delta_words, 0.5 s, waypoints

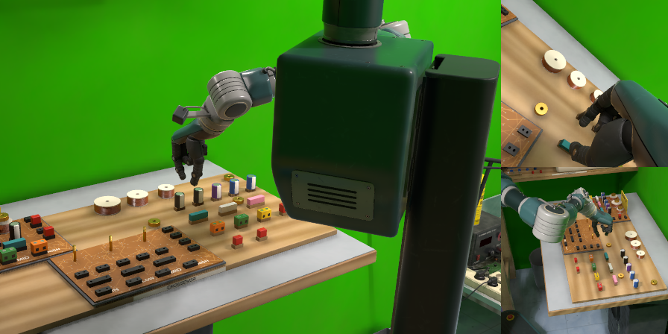R -103 576 1427, 0 100 0, -67 0 75, 12, tips 15 27 124, 15 64 125, 6 43 74, -10 40 66, -21 39 59. Base. Camera 705, 2 36 93, 100 -4 0

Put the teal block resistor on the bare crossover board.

R right 22 down 44 away 32 cw 4 close 1t500501500i499500500m500500500r500500500l500500500 B500500500
